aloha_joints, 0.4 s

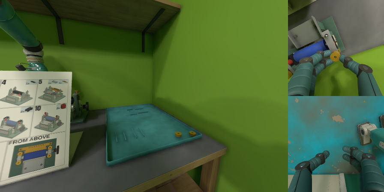R joints -1 34 -76 53 -31 -19 37, -83 -336 347, 0 0 -100, 34 94 0, 33, tips 0 -26 146, 12 24 147, -12 24 147. L joints 37 117 -91 43 -18 75 58, 134 830 972, 1 0 -100, -68 73 -1, 15, tips 0 16 145, 12 -19 147, -12 -13 146. Torso joints 449. Base. Head 46 11. Camera 171 67 1046, 68 70 -19, 72 -70 0
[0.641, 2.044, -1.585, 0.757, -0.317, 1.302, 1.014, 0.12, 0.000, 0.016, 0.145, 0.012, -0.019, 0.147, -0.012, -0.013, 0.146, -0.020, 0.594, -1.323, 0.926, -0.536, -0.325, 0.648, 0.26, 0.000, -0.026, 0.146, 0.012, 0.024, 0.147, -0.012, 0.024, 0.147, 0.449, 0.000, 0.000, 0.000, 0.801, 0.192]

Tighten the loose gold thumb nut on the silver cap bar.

[0.671, 2.042, -1.610, 0.749, -0.331, 1.312, 0.191, 0.00, 0.000, -0.010, 0.132, 0.012, 0.007, 0.135, -0.012, 0.000, 0.140, -0.026, 0.591, -1.314, 0.922, -0.551, -0.323, 0.653, 0.26, 0.000, -0.026, 0.146, 0.012, 0.024, 0.147, -0.012, 0.024, 0.147, 0.449, 0.000, 0.000, -0.001, 0.801, 0.191]
